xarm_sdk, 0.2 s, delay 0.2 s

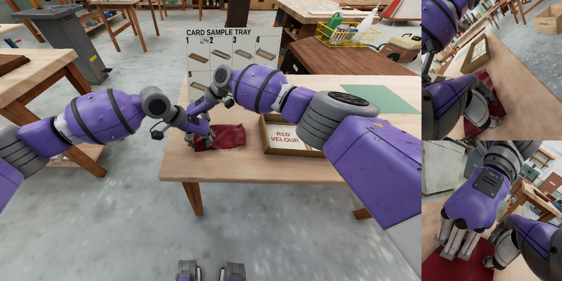R 557 70 858, -5 0 -100, -11 99 0, 34, tips 15 22 125, 21 71 125, 4 71 125, -13 72 121. L 479 56 858, 5 1 -100, -18 98 0, 36, tips 14 -21 125, 21 -72 125, 4 -72 126, -12 -72 122. Base. Camera 171 3 1275, 62 3 -79, 4 -100 0
right.set_servo_cartesian([556.8, 70.2, 858.3, 179.9, -3.1, -173.8])
right.set_gripper_position(302)
right.move_thumb(15.2, 22.2, 124.8)
right.move_index(21.0, 71.4, 125.4)
right.move_middle(3.7, 71.2, 125.1)
right.move_ring(-12.6, 71.7, 121.5)
left.set_servo_cartesian([478.8, 55.5, 858.2, 179.9, 3.0, -169.8])
left.set_gripper_position(319)
left.move_thumb(14.4, -21.1, 124.6)
left.move_index(20.9, -72.0, 125.4)
left.move_middle(4.1, -72.3, 125.7)
left.move_ring(-12.5, -72.5, 121.8)
base.move(0.0, 0.0, 0.0)

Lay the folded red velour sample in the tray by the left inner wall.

right.set_servo_cartesian([556.8, 70.4, 851.8, 179.9, -3.1, -173.9])
right.move_thumb(15.4, 22.2, 124.8)
right.move_middle(3.8, 71.3, 125.0)
right.move_ring(-12.5, 71.8, 121.4)
left.set_servo_cartesian([478.6, 56.5, 852.6, 179.9, 3.1, -169.8])
left.set_gripper_position(320)
left.move_thumb(14.6, -20.9, 124.7)
left.move_index(20.9, -72.1, 125.4)
left.move_middle(4.1, -72.4, 125.6)
left.move_ring(-12.4, -72.5, 121.8)
